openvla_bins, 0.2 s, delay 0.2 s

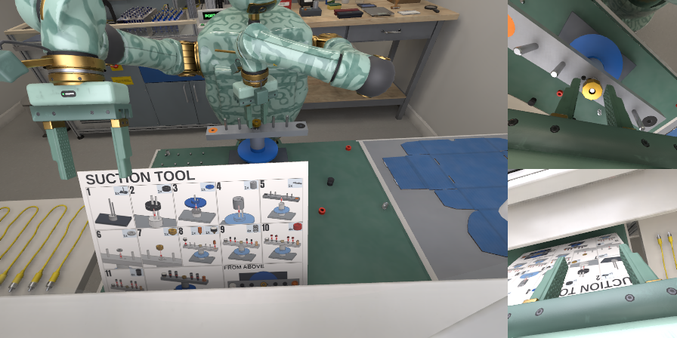R -234 1 363, 3 97 25, -100 3 1, 75. L 8 -140 715, 4 72 70, 91 -32 28, 35. Base. Camera 577, -5 -72 -70

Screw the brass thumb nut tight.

128 128 128 128 128 128 174 128 129 128 126 97 99 0 128 128 128
